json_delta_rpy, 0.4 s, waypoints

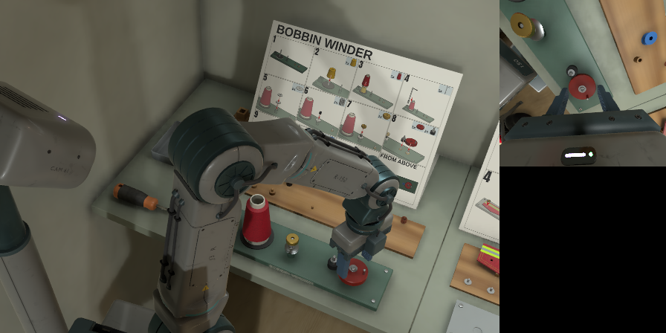R 322 -226 54, 0 0 -100, 83 -56 0, 56. Base. Camera -419 -249 1046, 66 21 -72, 31 -95 1

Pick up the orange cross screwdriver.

{"arm": {"position": {"x": -3.6, "y": 25.5, "z": 76.2}, "rotation": {"roll": 0.4, "pitch": -0.2, "yaw": 1.8}}, "base": {"forward": 0.1, "left": 0.0, "turn_left": 0.0}}
